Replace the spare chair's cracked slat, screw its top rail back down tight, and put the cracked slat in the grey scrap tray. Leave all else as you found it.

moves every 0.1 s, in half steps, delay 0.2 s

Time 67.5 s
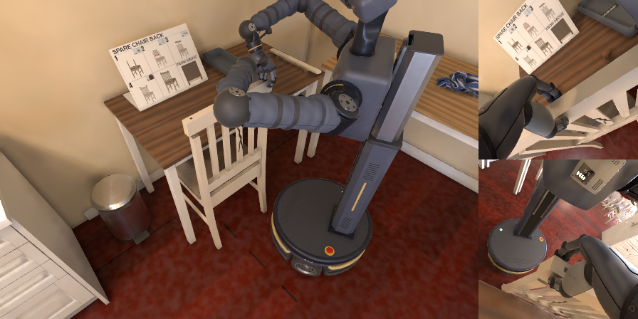C548 R527676522500600500566500425024t515528624i525567625m506567625r490543556l478542551e568618588 L490676490500600500566500425024t515472624i524433626m506433625r490458556l478458551e496611392

R502492500 L504488498
R502496500
hold
hold
R502488500e500488498 L502484502e504486502
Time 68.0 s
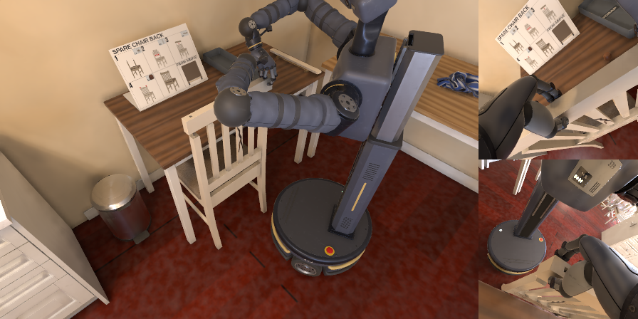C548 R527674522500600500566500425024t515528624i525567625m506567625r490543556l478542551e568618588 L490674489500600500566500425024t515472624i524433626m506433625r490458556l478458551e496610392

R504476498e502482496 L502472504e506480504
R504464498e504482496 L502458504e508478500
R502456500e504482496 L504452502e512478498
R500448500e504478494 L504442502
R500444500e502476492 L504436502
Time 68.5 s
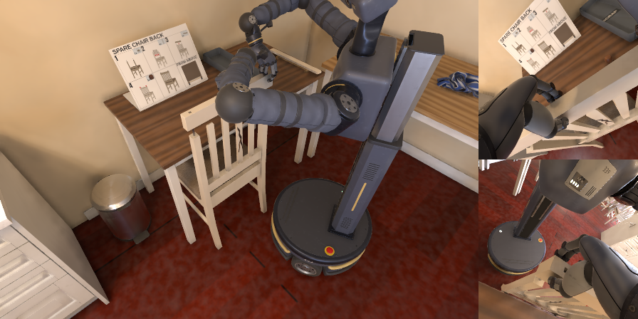C548 R527669522500600500566500425024t515528624i525567625m506567625r490543556l478542551e569615587 L490668490500600500566500425024t515472624i524434626m506433625r490458556l478458551e497607392

R500448498e502478492 L502442502
R502458498e502482494 L500454502
R500476498 L500474500
hold
hold
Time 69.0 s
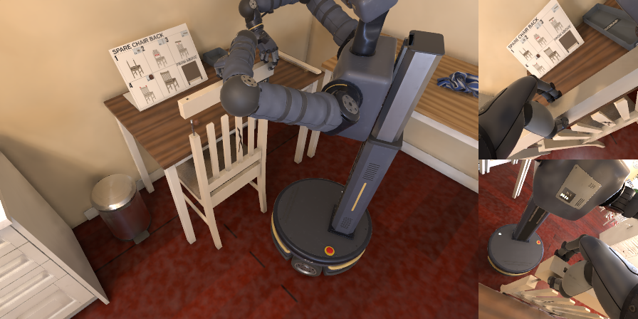C548 R527656522500600500566500425024t515528624i525567625m506567625r490543556l478542551e570609586 L490655490500600500566500425024t515472624i524434626m506433625r490458556l478458551e500601391

hold
Re496512502
Re490536508
Re484556510
Re482562509
Re482562505
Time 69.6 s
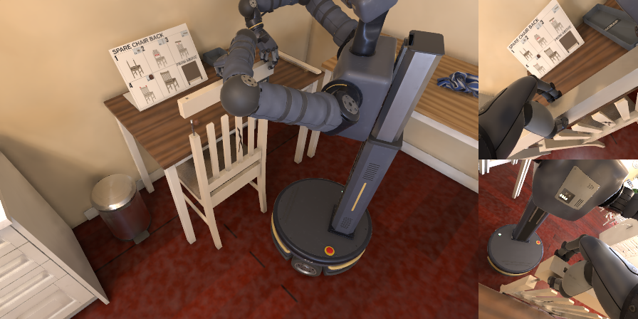C548 R527655522500600500566500425024t515528624i525567625m506567625r490543556l478542551e569612586 L490655490500600500566500425024t515472624i524434626m506433625r490458556l478458551e501601390

Re484562502
Re480564497
Re480560493
Re478562489
Re477564483 Le500494502
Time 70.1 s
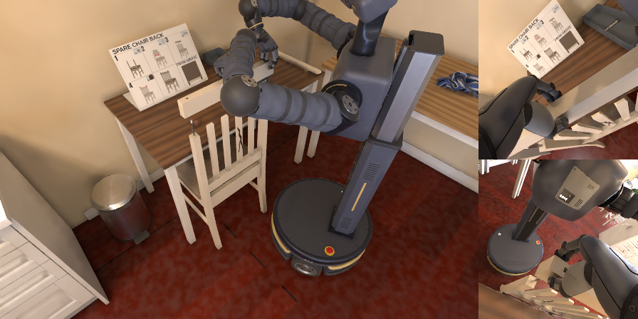C548 R527655522500600500566500425024t515528624i525567625m506567625r490543556l478542551e563632587 L490655490500600500566500425024t515472624i524434626m506433625r490458556l478458551e501601390

Rt503520493i497489497m500489496e479550483
R500500498t500504499i500498499m500498499 L502498500
Rt500499500i500501500m500501500e502494502
R502498500t500498500i501503500m499503500
R500480498500502500500t500497500i500504500m500504500e504468504 Le500500500
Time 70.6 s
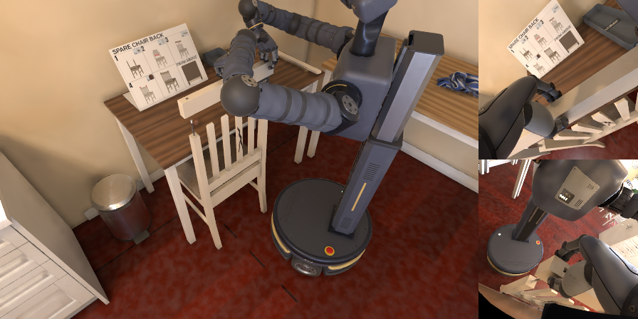C548 R527655522500600500566500425025t516527624i524567625m507567625r490543556l478542551e560642584 L490655490500600500566500425024t515472624i524434626m506433625r490458556l478458551e501601390

R494436492500510502500t500493500i500506500m500506500r500499501l500499501e498444498
R485416482498524508500t499489500i500511500m500510500r500500503e500438496 L480494493500504500500
R477446471496540514500i499507500m500508500r500499504l500499504 L431492476500514500500
R469484465497554518500r500498507l501499504 L389492461500522500500
R461498465497558518500l501499506 L375492456500526500500
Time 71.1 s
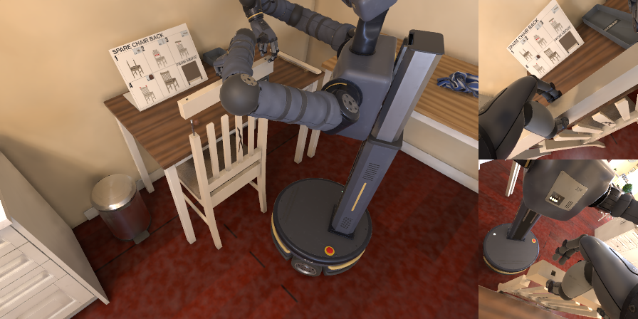C548 R525643519496600499555502417045t515517624i525577625m506577625r490543558l478541552e561630585 L487655489500600499563499423024t516473624i524434626m506434625r490458556l478458551e500605388

R463502465497558518500r500500503e514500512 L379496454500528500500e491536482
R467500465495560520500r500500502l500499504 L383490454500526502500e490530494
R471502463497560522500r500500502l500500502 L383486454500526502500e484530510
R473508459499556526500i500501500l500500501 L383488454500526502500e479526529
R475516457503552528500r500499501 L385492456500526502500e477520543
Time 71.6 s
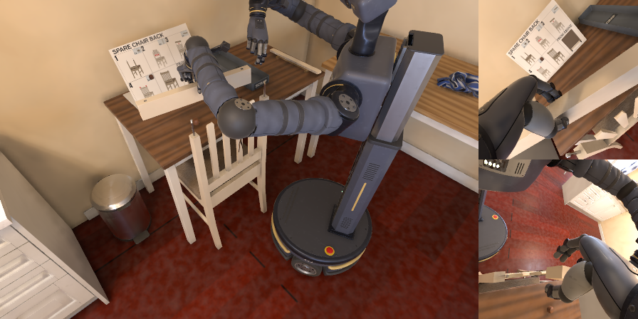C548 R515642511481598502509504400050t515514624i524579625m507580625r490541564l479539558e564628587 L457653478501600499545499411024t515472624i524434626m506434625r490458556l478458551e498613384

R481526459507546528500r500499501 L395492461500524502500e476516557
R487530458509540528500t500501500 L407492467500520502500e474510571
R493540456515538534500 L439492480500514502500
R497550454523538537500e446470444 L476494493
R500556450527538541500e425476416 L498494496
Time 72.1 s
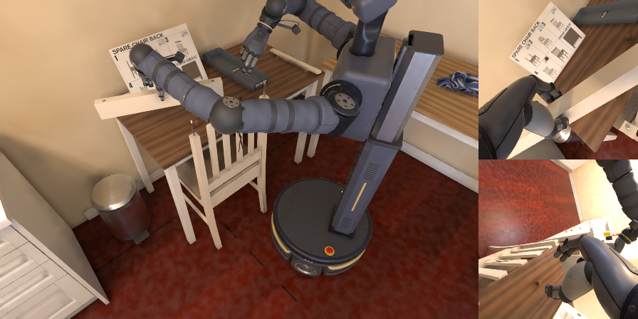C548 R508647500463591520462504408051t515514624i524580625m507580625r490540566l478539559e563621585 L427652466501600500524499403024t515472624i524434626m506434625r490458556l478458551e492619397

R500562446527538543500e412482387
R498578448527534541500e410500367
R499600454527528539500e416532357 L500496500
R505616466523518531500e432570378 Lt502467487r500499500
R509622480519508523500e454610421
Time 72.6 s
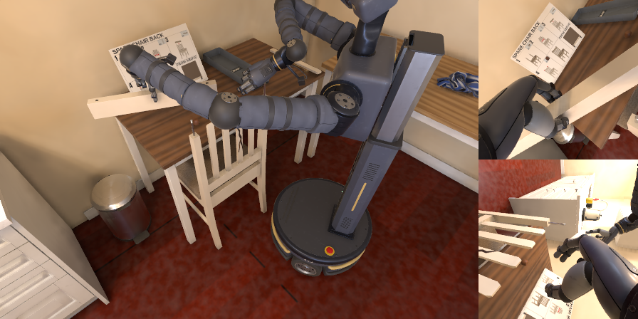C548 R506665487446562557429503430050t515514624i524580625m507580625r490540566l478539559e539618552 L424651465500600500521500402024t515472624i524434626m506434625r490458556l478458551e491619400

R516626488517502517500e474646449 Le500498500
R518630487518500515500e495664462
R514632488521500517500e513660466
R510632490523500519500e531654471
R506634492525498521500e547646475
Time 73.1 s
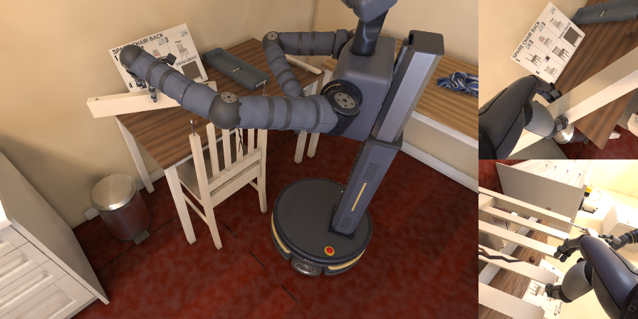C548 R508699483440539570424500435050t515514624i524580625m507580625r490540566l478539559e534656536 L424652465500600499521499402024t514473624i524434625m506434625r490457556l478458551e491619400

R504638496527498523500e563640476
R500634504527498523500e578630484
R494622514525498521500e586616491
R483592529518498515500e572580510 Lt504467486
R469554543e549544531
